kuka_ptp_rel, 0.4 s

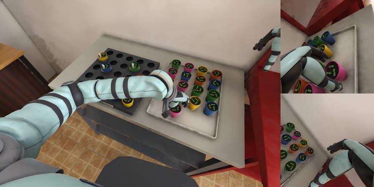R joints 136 76 -127 114 100 -55 79, 505 -244 288, 0 0 -100, 100 0 0, 81, tips 13 -10 103, 18 89 104, 3 89 105. L joints 54 28 -58 111 66 -84 52, 403 -46 69, 0 0 -100, -58 82 0, 68, tips 12 1 104, 18 -79 105, 3 -80 105. Torso joints 292. Base. Head 15 50. Camera 106 19 551, 56 17 -81, 26 -97 -2

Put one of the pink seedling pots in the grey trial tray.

L: PTP_REL {A1 -1.11, A2 -0.27, A3 -0.59, A4 -0.93, A5 -1.65, A6 1.53, A7 -1.19}
L: GRIP(68.0)
